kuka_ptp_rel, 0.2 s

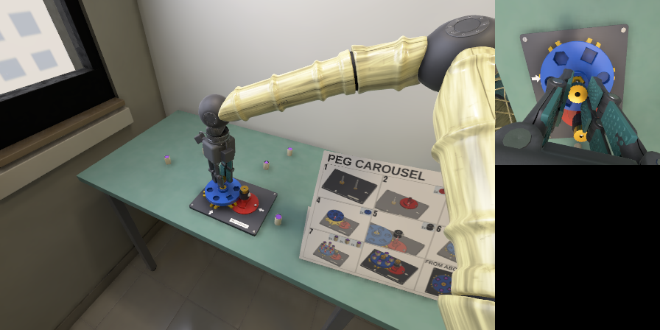R joints 115 21 62 105 110 68 -144, 682 47 97, 0 0 -100, 62 -78 0, 22. Torso joints 575. Base. Head -3 41. Camera 135 -5 612, 76 -4 -65, -5 -100 0

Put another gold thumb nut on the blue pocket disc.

PTP_REL {A1 -0.18, A2 -0.03, A3 -0.13, A4 0.00, A5 -0.20, A6 -0.18, A7 0.06}
GRIP(13.8)
